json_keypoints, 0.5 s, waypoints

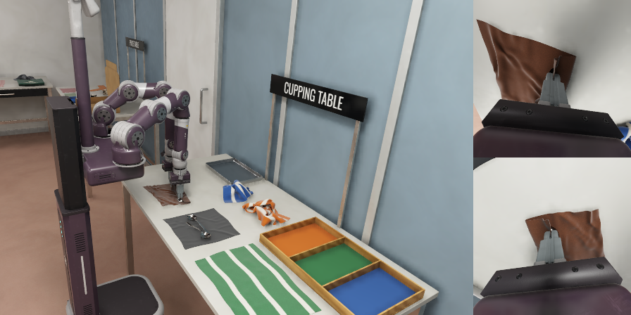R 346 -52 35, 0 0 -100, -98 19 0, 2. L 370 106 41, 0 0 -100, 100 -5 0, 2. Base. Camera -324 -1560 885, 52 78 -36, 84 -53 6
{"right": {"points": [346.4, -52.5, 155.3, 356.7, -54.5, 35.3, 335.5, -50.3, 35.3]}, "left": {"points": [369.9, 106.2, 160.7, 380.5, 105.5, 40.7, 358.9, 106.6, 40.7]}, "base": [0.0, 0.0, 0.000]}

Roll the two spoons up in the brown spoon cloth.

{"right": {"points": [342.5, -52.2, 154.2, 351.9, -54.1, 34.1, 332.3, -50.2, 34.2]}, "left": {"points": [366.2, 106.9, 158.9, 376.3, 106.2, 38.9, 355.5, 107.3, 38.9]}}
